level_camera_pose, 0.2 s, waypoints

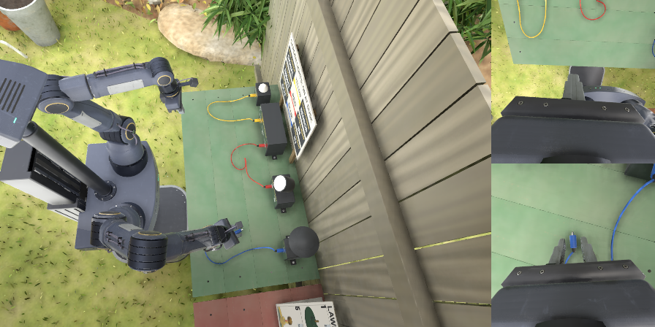R 22 1276 221, 44 86 24, 48 0 -88, 30. L -202 984 631, 13 99 1, 9 -1 -100, 0. Base. Camera 1315, 4 92 39, 100 -5 0
R505819305544586524548500412030 L449746408513599501509499400000 B500500500

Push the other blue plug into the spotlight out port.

R505822306
